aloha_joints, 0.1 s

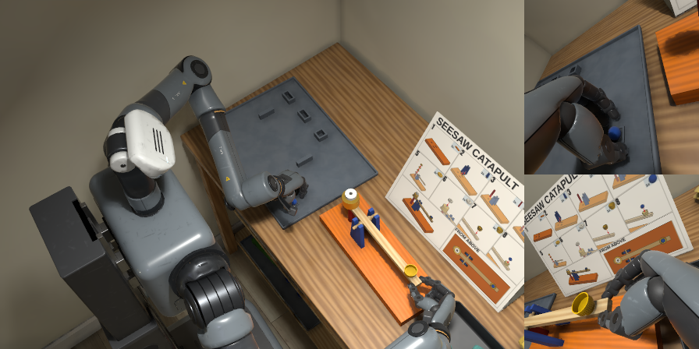R joints -10 52 10 103 107 -56 25, 509 -335 113, 2 93 -37, 97 -11 -23, 6, tips 17 29 123, 24 58 125, 6 45 63, -14 43 56. L joints 62 50 -102 131 22 -94 133, 419 80 23, 0 0 -100, -91 -42 0, 34, tips 17 -21 124, 26 -72 125, 6 -72 124, -13 -41 66. Torso joints 636. Camera -1 -751 1562, 21 52 -83, 85 -52 -11
[1.088, 0.868, -1.784, 2.287, 0.390, -1.638, 2.313, 0.36, 0.017, -0.021, 0.124, 0.026, -0.072, 0.125, 0.006, -0.072, 0.124, -0.013, -0.041, 0.066, -0.178, 0.908, 0.181, 1.797, 1.861, -0.982, 0.437, 0.06, 0.017, 0.029, 0.123, 0.024, 0.058, 0.125, 0.006, 0.045, 0.063, -0.014, 0.043, 0.056, 0.636]

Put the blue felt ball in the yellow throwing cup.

[1.088, 0.869, -1.784, 2.287, 0.390, -1.638, 2.313, 0.26, 0.017, -0.026, 0.124, 0.025, -0.066, 0.125, 0.006, -0.068, 0.125, -0.013, -0.041, 0.066, -0.178, 0.908, 0.181, 1.796, 1.862, -0.984, 0.436, 0.00, 0.023, 0.055, 0.114, 0.023, 0.031, 0.112, 0.006, 0.045, 0.063, -0.013, 0.043, 0.056, 0.636]
